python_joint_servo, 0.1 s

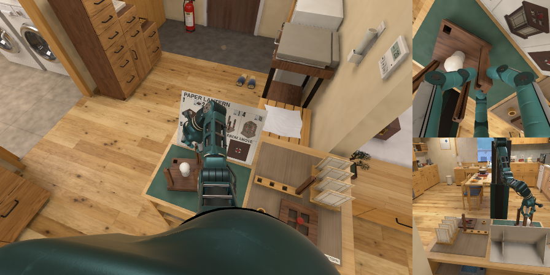R joints -22 34 62 40 -92 97, 504 248 194, -1 0 -100, 31 -95 -1, 20, tips 0 -17 150, 16 9 152, -17 10 152. Torso joints 845. Base. Camera 96 28 946, 52 22 -83, 39 -92 0
arm.servo_j([-0.382, 0.590, 1.080, 0.703, -1.610, 1.694])
arm.gripper.move(0.020)
arm.move_thumb(0.000, -0.017, 0.150)
arm.move_index(0.016, 0.009, 0.152)
arm.move_middle(-0.017, 0.010, 0.152)
torso.move(0.845)
base.move(0.000, 0.000, 0.000)

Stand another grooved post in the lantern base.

arm.servo_j([-0.375, 0.616, 1.000, 0.710, -1.582, 1.669])
arm.gripper.move(0.004)
arm.move_thumb(0.000, -0.018, 0.151)
arm.move_index(0.012, 0.007, 0.150)
arm.move_middle(-0.011, 0.006, 0.149)
